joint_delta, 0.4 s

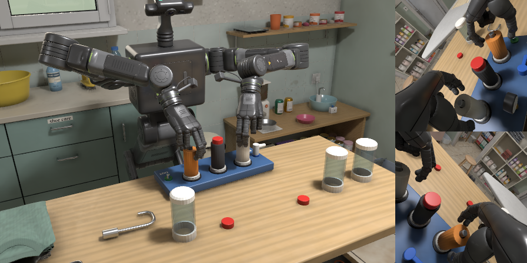R joints 128 37 -121 111 -104 52 -115, 516 -114 115, 0 0 -100, 97 26 0, 59, tips 15 9 124, 24 84 125, 6 84 126, -10 40 66, -21 39 60. L joints 104 38 -91 106 76 -62 38, 513 66 118, 0 0 -100, -82 57 0, 59, tips 15 -10 124, 24 -84 126, 6 -84 125, -10 -40 66, -21 -39 60. Torso joints 240. Camera 1400 -473 576, -85 37 -39, 41 91 -3

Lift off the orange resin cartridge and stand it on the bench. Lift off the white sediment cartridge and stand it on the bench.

R499500500497501499496494t501504500i500496500m500496500r500501500l500501500 L500500500500500500500494t500496500i500504500m500504500r500500500l500499500
